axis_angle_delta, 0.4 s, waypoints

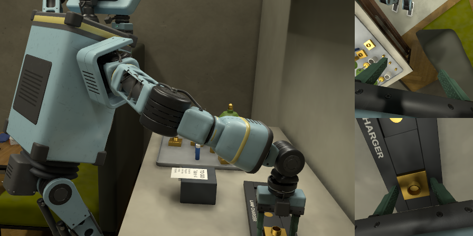R 198 -753 853, 0 0 -100, 69 -72 0, 70. L 353 249 1213, 0 0 -100, 0 100 0, 110. Base. Camera -516 -1195 1382, 62 73 -28, 77 -63 4

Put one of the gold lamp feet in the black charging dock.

right position: 0.1 0.1 2.0; rotation: -1.00 0.04 0.06 0.3
left position: 0.0 0.0 0.0
base: 0.0 0.0 0.0
